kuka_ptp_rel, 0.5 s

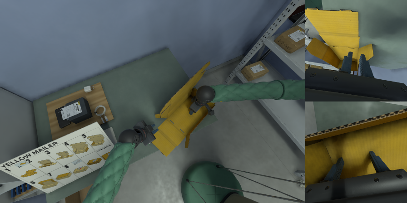R joints 22 39 -53 106 -139 89 -133, 596 -186 815, 0 0 -100, -7 100 0, 70. L joints 58 47 -92 102 94 -40 123, 660 99 897, -3 -63 -77, 99 -11 5, 20. Torso joints 914. Base. Camera 527 198 1655, 31 -24 -92, -66 -75 -3

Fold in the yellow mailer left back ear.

L: PTP_REL {A1 -0.33, A2 -3.38, A3 1.38, A4 -6.93, A5 5.21, A6 -1.06, A7 5.87}
